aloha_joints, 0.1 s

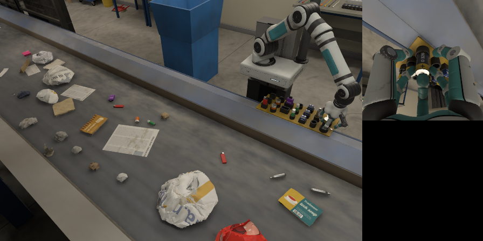R joints -64 38 92 8 64 163, 263 485 217, -22 -16 -96, -21 -95 21, 44, tips 0 -47 147, 45 -15 147, 14 18 150, 13 -17 93, -21 -9 150. Torso joints 796. Base. Camera 1485 621 1189, -53 -52 -66, -64 76 -8
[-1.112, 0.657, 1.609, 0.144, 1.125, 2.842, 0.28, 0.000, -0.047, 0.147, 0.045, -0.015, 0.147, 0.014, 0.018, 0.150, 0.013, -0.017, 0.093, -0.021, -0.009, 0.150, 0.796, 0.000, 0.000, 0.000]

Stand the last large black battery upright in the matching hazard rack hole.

[-1.111, 0.674, 1.609, 0.145, 1.108, 2.839, 0.19, 0.000, -0.047, 0.147, 0.045, -0.015, 0.147, 0.007, 0.012, 0.147, 0.013, -0.017, 0.094, -0.014, -0.005, 0.147, 0.796, 0.000, 0.000, 0.000]
